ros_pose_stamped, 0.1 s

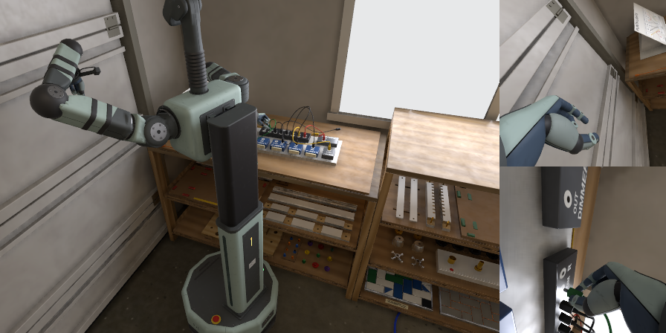R 195 -602 89, -65 -34 -68, 46 -89 0, 1, tips 14 30 104, 13 49 105, 6 38 53, -9 36 47. L 435 245 502, 0 0 -100, -93 36 0, 11, tips 13 -23 105, 13 -56 105, 5 -36 62, -8 -34 55. Base. Camera -792 718 996, 53 -61 -58, -77 -64 -3
right_pose: {position: {x: 0.1945, y: -0.6018, z: 0.0891}, orientation: {x: 0.891, y: 0.215, z: -0.389, w: 0.095}}
right_gripper: {position: 0.0014}
right_thumb: {thumb_x: 0.0140, thumb_y: 0.0295, thumb_z: 0.1044}
right_index: {index_x: 0.0132, index_y: 0.0492, index_z: 0.1054}
right_middle: {middle_x: 0.0058, middle_y: 0.0378, middle_z: 0.0526}
right_ring: {ring_x: -0.0090, ring_y: 0.0357, ring_z: 0.0473}
left_pose: {position: {x: 0.4351, y: 0.2451, z: 0.5016}, orientation: {x: 0.565, y: -0.825, z: 0.002, w: 0.000}}
left_gripper: {position: 0.0107}
left_thumb: {thumb_x: 0.0132, thumb_y: -0.0230, thumb_z: 0.1048}
left_index: {index_x: 0.0128, index_y: -0.0564, index_z: 0.1053}
left_middle: {middle_x: 0.0052, middle_y: -0.0363, middle_z: 0.0619}
left_ring: {ring_x: -0.0084, ring_y: -0.0336, ring_z: 0.0553}
base: {forward: 0.0000, left: 0.0000, turn_left: 0.000}

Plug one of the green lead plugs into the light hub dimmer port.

right_pose: {position: {x: 0.1946, y: -0.5994, z: 0.0875}, orientation: {x: 0.888, y: 0.214, z: -0.395, w: 0.096}}
right_gripper: {position: 0.0000}
right_thumb: {thumb_x: 0.0146, thumb_y: 0.0388, thumb_z: 0.1015}
right_index: {index_x: 0.0142, index_y: 0.0403, index_z: 0.1022}
right_middle: {middle_x: 0.0058, middle_y: 0.0378, middle_z: 0.0525}
right_ring: {ring_x: -0.0091, ring_y: 0.0358, ring_z: 0.0473}
left_pose: {position: {x: 0.4350, y: 0.2450, z: 0.5016}, orientation: {x: 0.565, y: -0.825, z: 0.002, w: 0.000}}
left_thumb: {thumb_x: 0.0135, thumb_y: -0.0225, thumb_z: 0.1042}
left_index: {index_x: 0.0127, index_y: -0.0564, index_z: 0.1053}
left_middle: {middle_x: 0.0051, middle_y: -0.0363, middle_z: 0.0615}
left_ring: {ring_x: -0.0084, ring_y: -0.0340, ring_z: 0.0547}
